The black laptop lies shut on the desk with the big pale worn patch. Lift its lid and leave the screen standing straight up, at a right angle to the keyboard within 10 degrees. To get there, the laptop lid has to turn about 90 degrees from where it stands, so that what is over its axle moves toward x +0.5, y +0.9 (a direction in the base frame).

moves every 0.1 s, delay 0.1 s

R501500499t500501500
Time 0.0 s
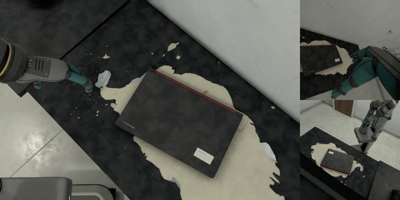C570 R453638306500600500600500501081t513490603i518589604m503589605e409628236

R507504502500499499500i500499500m500499500
R516510508499497497500t500510503i500494502m500496501
R528518514499494495500t500505501i500498501m500497500
R538525517498492494500t500505501i500495501m500495500
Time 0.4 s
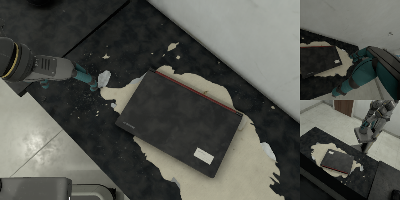C570 R457641308502600499600498503080t513494604i518586605m503588606e409628236

R545531517498490493500t500503500i500497500
R548534516498490493500t500503500i500497500m500495500
R547536514498489493500t500503500i500495499m500495500
R546538512497488493500t500503500i500496499m500495500
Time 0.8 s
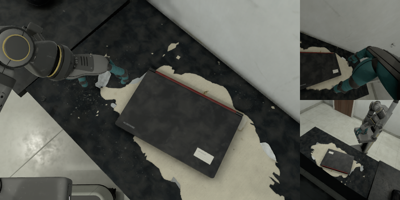C570 R473652315511599497598490516070t513499605i518579607m503583605e412629240

R544540509497488493500m500495500
R543541507498487494500t500503500i500502499m500496500
R542542504498487494500t500503500i500501500m500499500
R541543501498486495500t500513500i500494500m500496500
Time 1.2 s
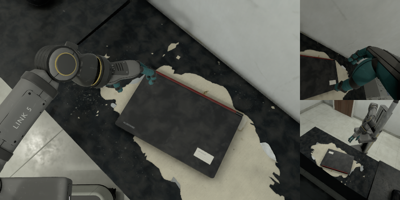C570 R489667319519598495593484532062t513502605i518577606m503577605e416630243

R538546498498486495500t500500499i500500499m500499500
R534549494498486496500t500505500i500498500m500497500
R530551492498485497500t500494500i500503500m500501500
R527552490499484497500i500501500
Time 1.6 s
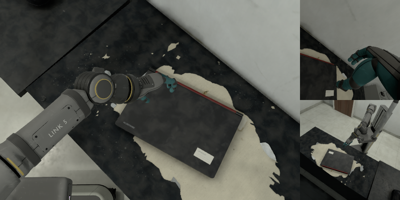C570 R504687318526596495584480550055t513507605i518575606m503575605e422632245

R524552487500484498500m500501500
R521554482501484498500
R516555479503484499500
R512556476504484499500
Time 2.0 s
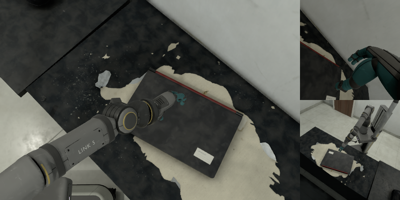C570 R512705314529596500573478565060t513503605i518576606m503576605e426634246

R506555474505484500500
R499553472507484500500
R491550470510484501500
R483547468513485501500
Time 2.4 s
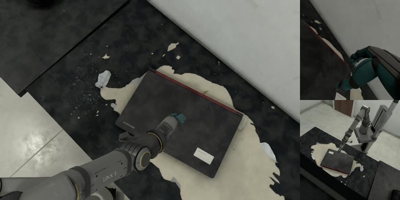C570 R513727304527595515556471577061t513503605i518576606m503576605e439638241

R478538468514487501500
R476528471515489500500
R479518477513492500500
R484511484510495500500
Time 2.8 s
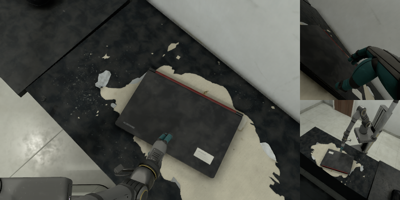C570 R505738295524591533546459579061t513503605i518576606m503576605e445641237

R490506491506498500500
R495503496503499500500
hold
hold
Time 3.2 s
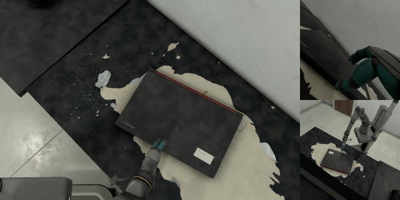C570 R502741292523588541543453577061t513503605i518576606m503576605e448643235

hold
hold
R500499499
hold
R500499499
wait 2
R503504499504500498500
R506510499509500495500
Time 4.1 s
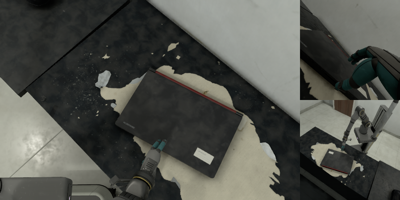C570 R502740292523588541543453577061t513503605i518576606m503576605e448643235

R508516500513500493500
R509518501515500491500
R509518503516500491500
R508516505515501492500
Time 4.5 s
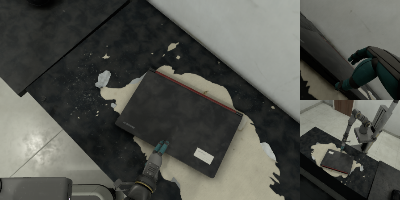C570 R505746292531578555538438568061t513503605i518576606m503576605e456651235

R507512508511501494500
R507507510507501496500
R507504512504500497500
R507501512
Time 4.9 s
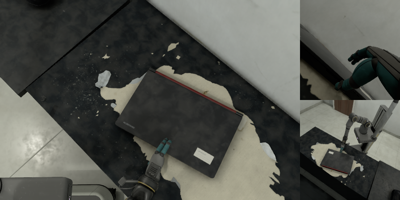C570 R508750296536568564534426559061t513503605i518576606m503576605e463663235

R506500510
R505498507
R503497504
R504495504t500502500
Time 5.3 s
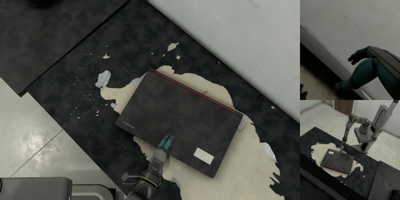C570 R510750300537567565533426558063t513500605i518576606m503576605e464665237

R504494505t500504500
R504492505t500506500
R503490504t500509500
R503486504t499511500
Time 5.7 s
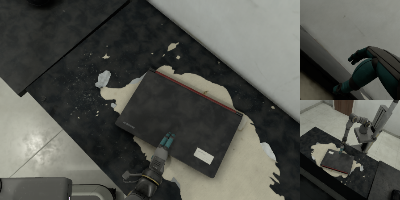C570 R511748301537567564533426559068t513495604i518576606m503576605e464664237

R503483504t499513500
R503480504t499514500
R503476506t499514500
R504470508t498514500
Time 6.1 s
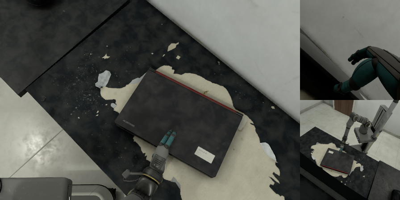C570 R511743301537568564533426559064t514499604i518576606m503576605e462660236

R505465510t498513500
R506461511
R508457514
R510454517502500499500
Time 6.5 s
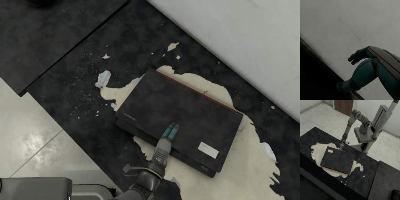C570 R513731304537567564533426559060t512503604i518576606m503576605e457652236

R512453521
R513454524503500499500t500509501
R515455528503500498500
R516456531t501509501
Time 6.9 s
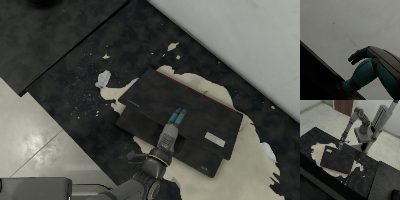C570 R517714312537565566532424557059t512504604i518576606m503576605e451646236

R518458534502500498500
R520461536503500499500
R522465538503500499500t502508501
R524469539503500498500t502507500
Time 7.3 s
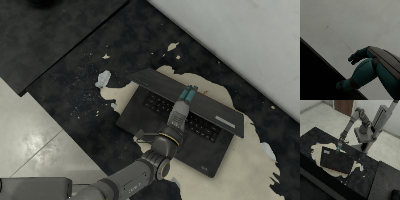C570 R524700324538563568531422555058t511505605i518576606m503576605e449645239

R524474540t502506500
R523479540503500498500
R521484537t501506500
R519488534
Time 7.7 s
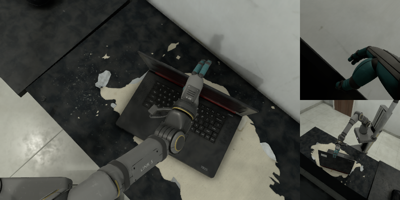C570 R532691339539561569529421553059t513504605i518576606m503576605e453651245

R516492528502501499500t501506500
R513494523
R510496517t501505500
R508498512
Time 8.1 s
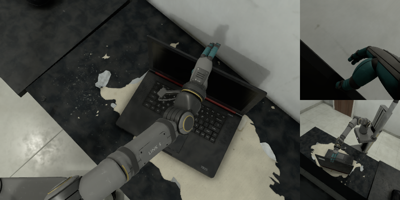C570 R538689350540560570529420552059t513505605i518576606m503576605e457661252

R505499506
Rt501504500
hold
R500499500t501503500
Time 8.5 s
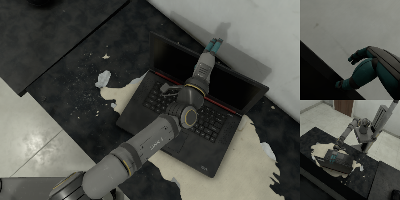C570 R540689352540559570529419552059t513504605i518576606m503576605e458666254

hold
R499499499t500501500i500502500m500502500
R496499492t500497501i500505500m500505500
R491498484t500499501i500502500m500502500
R485496473t500492500i500506500m500506500
R480493464t500495500i500503500m500503500
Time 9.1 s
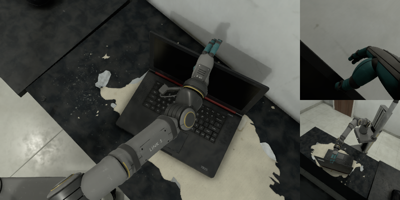C570 R538688350540559570529419551064t513502605i518579606m503579605e457663252

R477491459t500490499i500508500m500508500
R477490457t500491498i500507499m500508500
R479491461
R482492466
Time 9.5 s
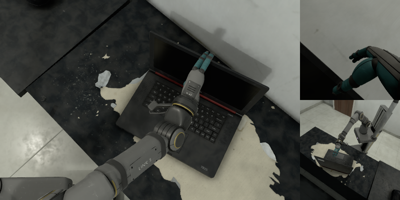C570 R529685335540559570529419551081t513492604i518588605m503587606e449646241

R487493475
R491495482
R495497490
hold
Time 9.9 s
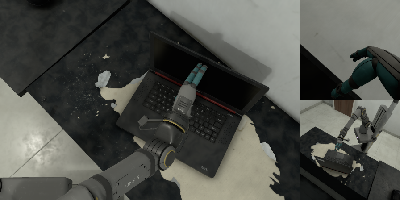C570 R525683326540559570529419551081t513490603i518589604m503589606e444641237

hold
hold
hold
hold
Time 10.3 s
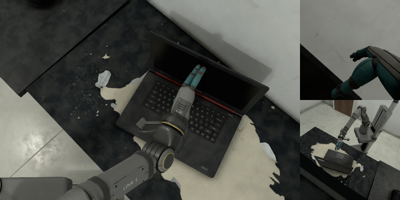C570 R524683326540559570529419551081t513490603i518589604m503589606e444640237

hold
hold
hold
hold
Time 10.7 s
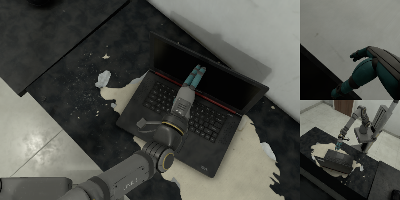C570 R524683326540559570529419551081t513490603i518589604m503589606e444640237

hold
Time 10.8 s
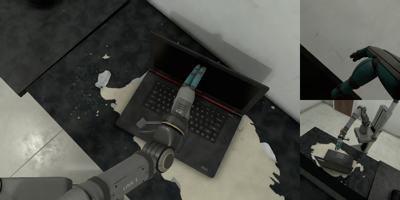C570 R524683326540559570529419551081t513490603i518589604m503589606e444640237

hold
hold
hold
hold
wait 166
done
